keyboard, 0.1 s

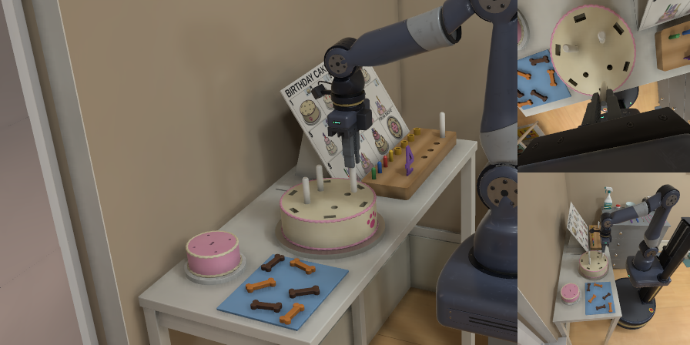R 122 720 1605, 0 100 1, 52 -1 86, 13. Base. Camera 1740, -4 41 91, 99 11 0

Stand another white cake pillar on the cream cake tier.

> a11 f3 s4 x2
